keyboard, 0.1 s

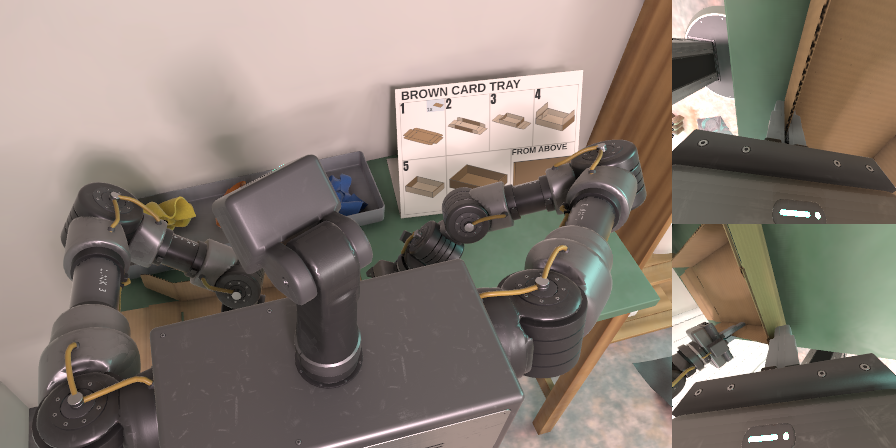R 43 1108 646, -55 83 -9, 82 56 14, 0. L -175 1184 556, 0 100 0, -17 0 99, 2. Base. Camera 1203, -2 79 61, 100 2 0

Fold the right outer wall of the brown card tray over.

R> a7 r5 s1 l1 L> x2
